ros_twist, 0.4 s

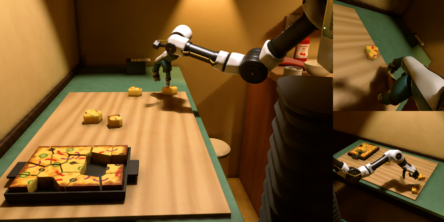R 563 -503 94, 0 0 -100, 74 -68 0, 64, tips 15 7 125, 24 86 125, 7 87 125, -10 40 66, -21 39 60. Base. Camera 266 738 439, 20 -91 -36, -98 -22 1

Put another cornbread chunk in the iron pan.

twist: {linear: {x: 0.000, y: 0.000, z: 0.000}, angular: {x: 0.00, y: 0.00, z: 0.00}}
gripper: {position: 0.064}
thumb: {thumb_x: 0.000, thumb_y: 0.000, thumb_z: 0.000}
index: {index_x: 0.000, index_y: 0.000, index_z: 0.000}
middle: {middle_x: 0.000, middle_y: 0.000, middle_z: 0.000}
ring: {ring_x: 0.000, ring_y: 0.000, ring_z: 0.000}
little: {little_x: 0.000, little_y: 0.000, little_z: 0.000}
cmd_vel: {linear: {x: 0.010, y: -0.098}, angular: {z: -0.166}}
